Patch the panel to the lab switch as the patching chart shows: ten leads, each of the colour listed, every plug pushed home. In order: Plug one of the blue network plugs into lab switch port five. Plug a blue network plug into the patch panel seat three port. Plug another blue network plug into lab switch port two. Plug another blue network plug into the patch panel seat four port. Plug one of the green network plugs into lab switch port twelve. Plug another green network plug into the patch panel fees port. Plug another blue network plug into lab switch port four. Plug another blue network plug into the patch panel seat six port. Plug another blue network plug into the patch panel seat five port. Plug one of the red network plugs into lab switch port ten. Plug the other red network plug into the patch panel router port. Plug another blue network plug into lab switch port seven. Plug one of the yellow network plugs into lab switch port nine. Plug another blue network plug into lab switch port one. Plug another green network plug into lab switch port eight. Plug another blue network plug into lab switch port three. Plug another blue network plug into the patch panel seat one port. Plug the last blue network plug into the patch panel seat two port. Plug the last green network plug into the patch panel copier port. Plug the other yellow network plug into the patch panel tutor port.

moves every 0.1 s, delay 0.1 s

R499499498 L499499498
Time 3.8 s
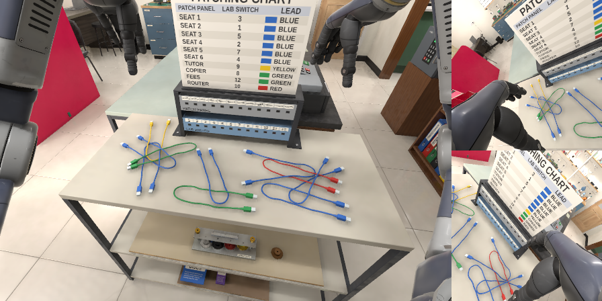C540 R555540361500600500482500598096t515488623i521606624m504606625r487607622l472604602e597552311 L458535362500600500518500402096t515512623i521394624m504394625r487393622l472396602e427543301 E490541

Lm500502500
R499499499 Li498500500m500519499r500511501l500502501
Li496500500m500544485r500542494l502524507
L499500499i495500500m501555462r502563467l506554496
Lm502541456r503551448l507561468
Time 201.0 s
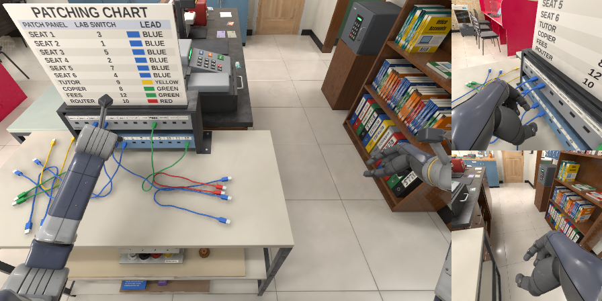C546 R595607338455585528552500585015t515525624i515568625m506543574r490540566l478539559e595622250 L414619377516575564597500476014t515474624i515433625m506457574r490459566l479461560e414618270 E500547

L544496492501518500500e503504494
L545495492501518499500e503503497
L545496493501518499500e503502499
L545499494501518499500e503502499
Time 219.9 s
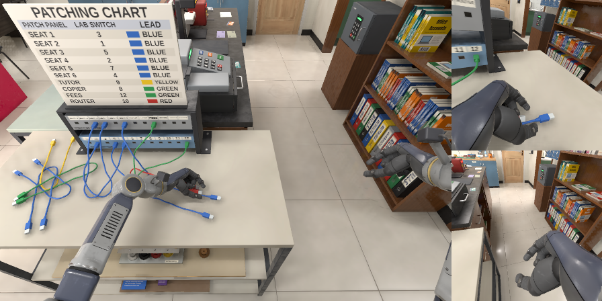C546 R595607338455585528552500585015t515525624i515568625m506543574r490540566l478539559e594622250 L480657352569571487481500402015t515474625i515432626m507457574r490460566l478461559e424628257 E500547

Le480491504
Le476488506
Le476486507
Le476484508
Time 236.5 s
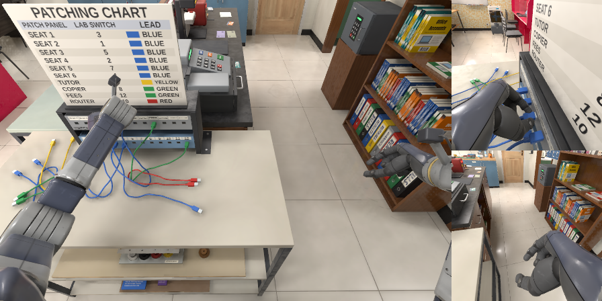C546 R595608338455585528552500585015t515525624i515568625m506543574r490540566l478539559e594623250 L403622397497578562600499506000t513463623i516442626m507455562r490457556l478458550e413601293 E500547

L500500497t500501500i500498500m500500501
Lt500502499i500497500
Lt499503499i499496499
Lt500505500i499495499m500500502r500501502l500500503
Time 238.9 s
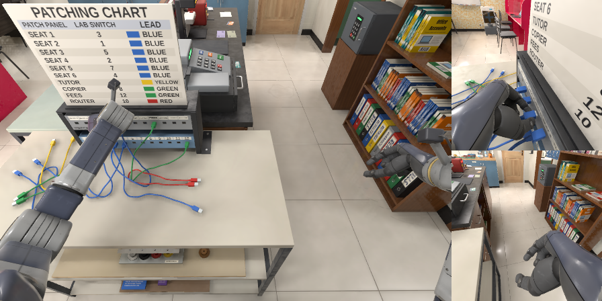C546 R595608338455585528552500585015t515525624i515568625m506543574r490540566l478539559e594622250 L403623397500577564600500500000t515463624i516441625m506456571r490460563l479461556e412603290 E500547

Lm500500497l500500498
Lm500500497r500500497l500500498
L503499499501497500500
L506499499501494500500m500500497r500499497l500499498
L506499500
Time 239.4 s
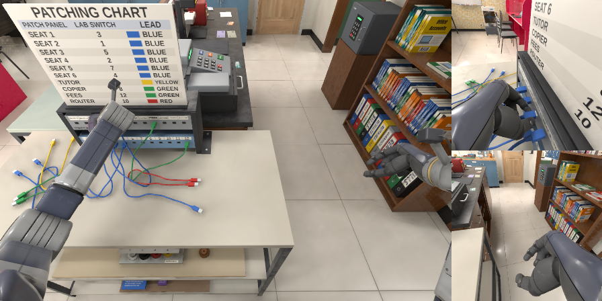C546 R595607338455585528552500585015t515525624i515568625m506543574r490540566l478539559e594622250 L403623397499577564600500501000t515463624i516441625m507456567r490460560l479461554e412603290 E500547

L504499502500499500500m500500497
L504499506t506464480r499499499l500499499
L504499509
L504499509m500499499l500499499
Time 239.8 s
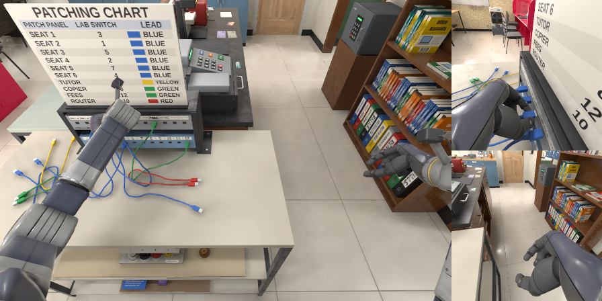C546 R595607338455585528552500585015t515525624i515568625m506543574r490540566l478539559e595623250 L404623398495577564600500507000t514462623i516440625m507456564r490459557l479459552e414602293 E500547

L504499506r500499499
L501500501500504500500
L498500496501506500500
L499500496
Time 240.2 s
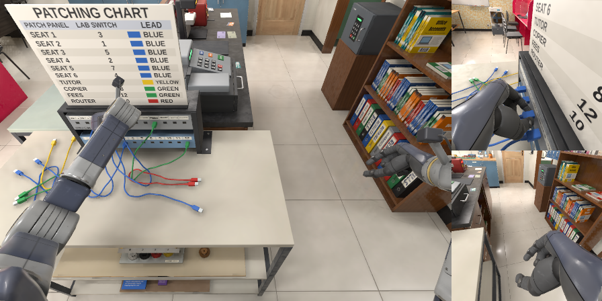C546 R595607339455585528552500585015t515525624i515568625m506543574r490540566l478539559e595623251 L404623399496577564600500506000t514462623i516440625m507455563r490458556l478458551e414601294 E500547

L500499497500502500500
L500499498
hold
hold
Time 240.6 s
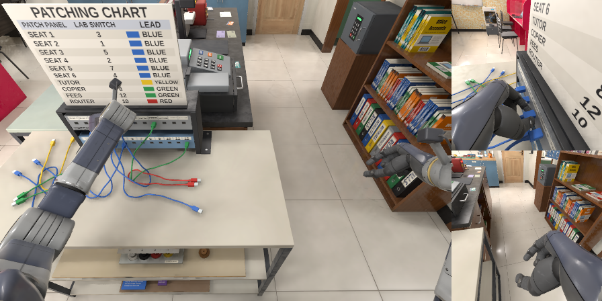C546 R595607338455585528552500585015t515525624i515568625m506543574r490540566l478539559e595622250 L404623398499577564600500502000t515462623i516440625m507455563r490458556l478458551e413603291 E500547

hold
L500499498
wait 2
Lt503479492i504524490
Lt500498499i500502499
Lt500501500i500499500
Lt500502500i500497500
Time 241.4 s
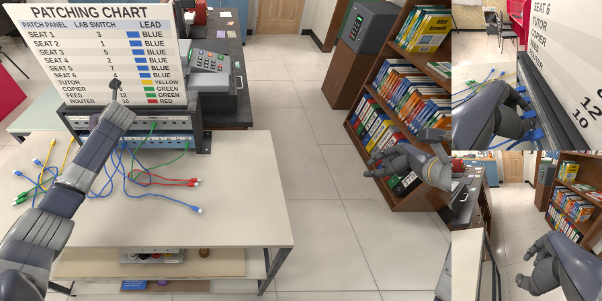C546 R595607338455585528552500585015t515525624i515568625m506543574r490540566l478539559e594623250 L404623397499577564600500502002t515464624i516439626m507455563r490458556l478458551e413603290 E500547

L500499498t500503500i500497500
Lt500507500i500495500m500500502r500501502l500501501
Lt500507500i499496500m500502504r500501504l500501504
Li499499500m500501507l500501503
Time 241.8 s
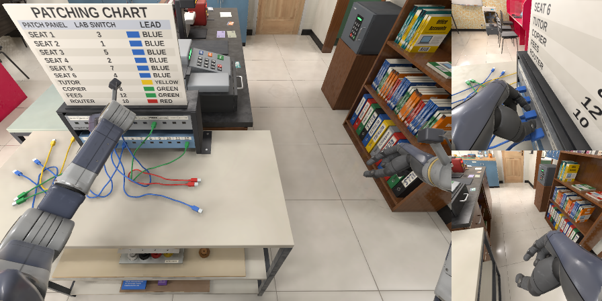C546 R595607338455585528552500585015t515525624i515568625m506543574r490540566l478539559e594623250 L404623397499577564600500502008t515468624i516435626m507455564r490458557l478459551e413603290 E500547

Lt499505501m500501507r500501506l501501505
Lt499505501l500500503
Lt499505501m500501503r500501505l500500503
Lt499505501m499500502r500500502
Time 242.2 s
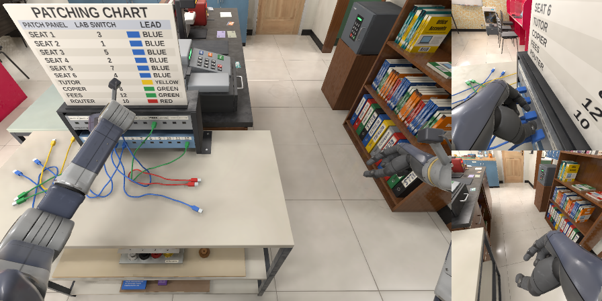C546 R595607338455585528552500585015t515525624i515568625m506543574r490540566l478539559e594623250 L403623397499576564600500502009t515470624i515435626m507457572r490460564l478460557e413603291 E500547

L501498498t499505501m499500502r500500502l500500502
L501495495t499506501
L501488490500501500500
L501479483500503500500l501501501e489500491
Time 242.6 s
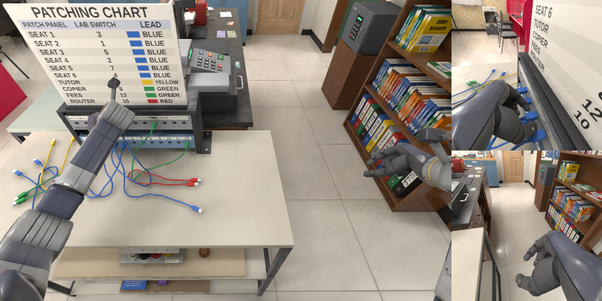C546 R595608338455585528552500585015t515525624i515568625m506543574r490540566l478539559e595622250 L404621396499577564600500501012t515472624i515434626m506457574r490460566l478460559e412603290 E500547

L501473479501506500500t500504501i500499500
L502473477501511500500t501499500
L506480479501514499500i500498500
L512489482501517499500
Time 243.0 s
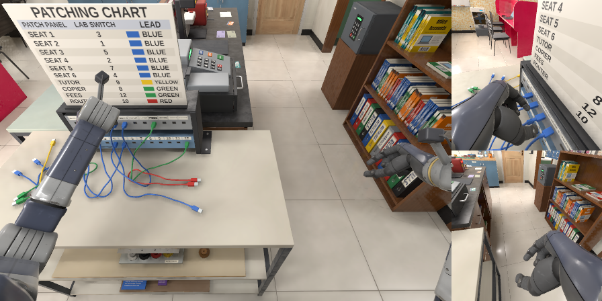C546 R595607338454585528552500585015t515525624i515568625m506543574r490540566l478539559e594622250 L405611387507576565599500489016t515476625i515433626m506457574r490460566l479461560e407604284 E500547

L517497486501518500500
L519501488501518500500e494508481
L520503489501519499500e494506481
L521504489501519499500
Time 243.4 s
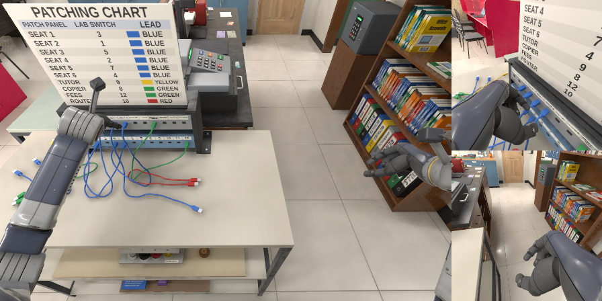C546 R595607338455585528552500585015t515525624i515568625m506543574r490540566l478539559e595622250 L414610382525575561593500463015t515475625i515432626m506457574r490460566l479461560e404609275 E500547

L521503489501519499500
L521504488501519499500
L520504489501519499500
L521504489501519499500e495501488
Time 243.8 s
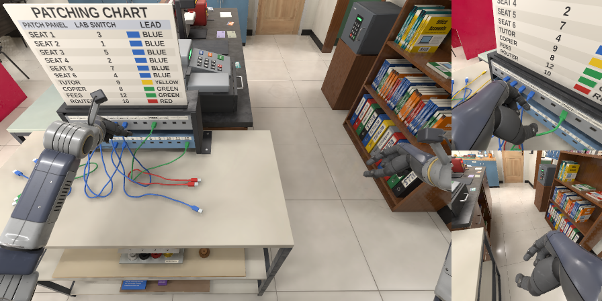C546 R595608338455585528552500585015t515525624i515568625m506543574r490540566l478539559e594622250 L424612377542574553578499438015t515475625i515432626m506457574r490460566l479461560e403612267 E500547

L521504490501519499500
L521504490501519499500
L522504489501519499500
L523504489500519499500
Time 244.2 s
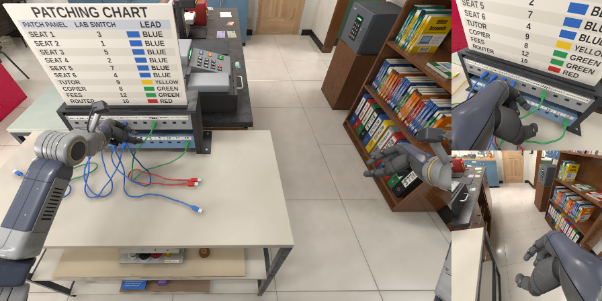C546 R595607338455585528552500585015t515525624i515568625m506543574r490540566l478539559e595622250 L434614372556573539557500418015t515474625i515432626m506457574r490460566l479461560e402613262 E500547

L523504489500519499500
L521503490501518499500
L521503490501518499500e495495502
L522504490500519499500
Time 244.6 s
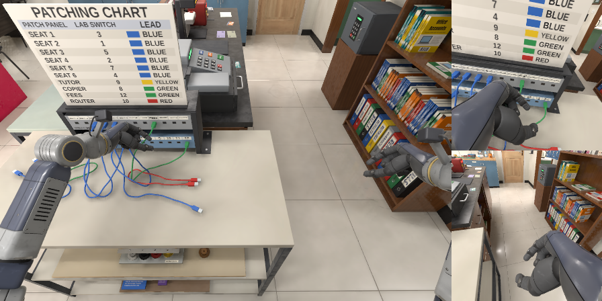C546 R595607338455585528552500585015t515525624i515568625m506543574r490540566l478539559e595622250 L444615368566572522532500405015t515475625i515432626m506457574r490460566l479461560e401612261 E500547

L521506491500518499500
L520509492500516499500
L516513494500512499500
L510518496500508499500
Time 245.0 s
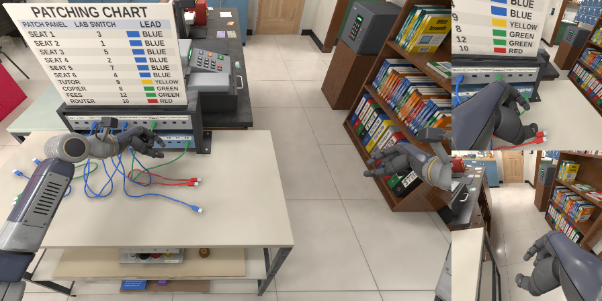C546 R595607338455585528552500585015t515525624i515568625m506543574r490540566l478539559e595622250 L454619364570571505507500400015t515475625i515432626m506457574r490460566l479461560e400611263 E500547

L506523497
L505525498500501500500
L504526499e507507495
L504526499
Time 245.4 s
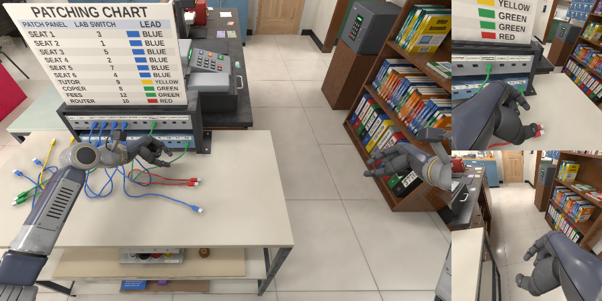C546 R595607338455585528552500585015t515525624i515568625m506543574r490540566l478539559e595622250 L456629363571570501502500400015t515475625i515432626m506457574r490460566l479461560e404615262 E500547

L503527499
L503528499
L504526499
L504526498
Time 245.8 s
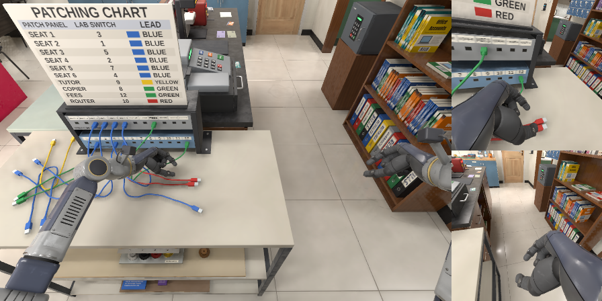C546 R595607338455585528552500585015t515525624i515568625m506543574r490540566l478539559e595622250 L458642363571570501502499400015t515475625i515432626m506457574r490460566l479461560e408618260 E500547

L503525499
L502524499e505503499
L502520500
L501514500
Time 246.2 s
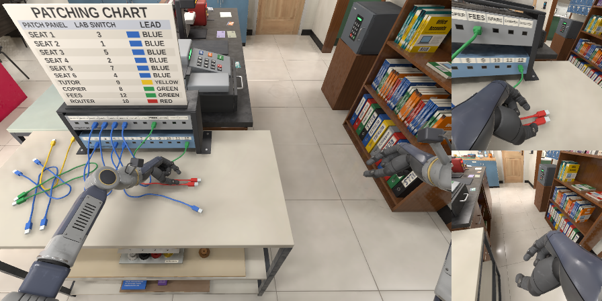C546 R595608338455585528552500585015t515525624i515568625m506543574r490540566l478539559e594623250 L459653363571570501502499400015t515475625i515432626m506457574r490460566l479461560e411621259 E500547

L500508499
hold
hold
hold
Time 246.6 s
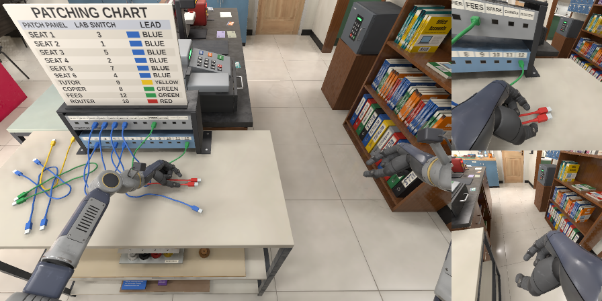C546 R595608338455585528552500585015t515525624i515568625m506543574r490540566l478539559e594623250 L460656363571570501502499400015t515475625i515432626m506457574r490460566l479461560e413622259 E500547

hold
L500499500
hold
L500499500
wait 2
